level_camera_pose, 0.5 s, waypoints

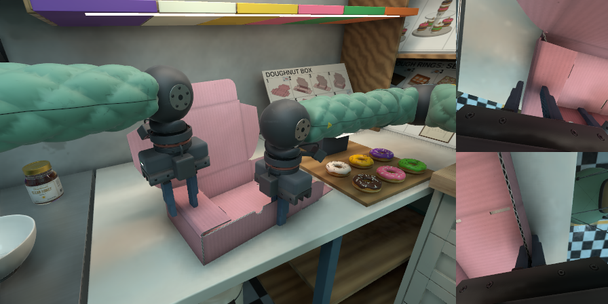R 95 339 411, 0 100 1, 57 1 -82, 3. L -98 273 378, 1 100 1, 82 -1 57, 33. Base. Camera 354, -2 40 91, 100 4 0
R524585353500600501557501418003 L475568345501600501582499557033 B500500500

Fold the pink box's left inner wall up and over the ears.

R524585353500600500557500418005 L475568344500600500582500557034
